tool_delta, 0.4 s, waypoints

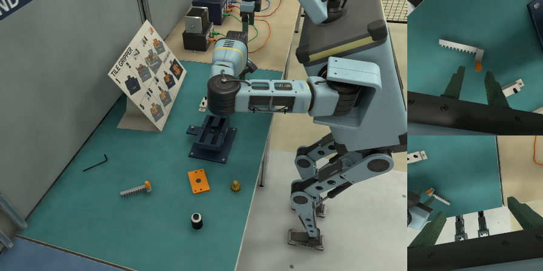R 137 625 1226, 0 100 0, 30 0 96, 110. L 77 792 1058, 0 100 0, -90 0 -43, 36. Base. Camera 880, -5 70 71, 100 7 0

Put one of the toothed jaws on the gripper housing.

R500500500 L503506550501501500500 B500500500
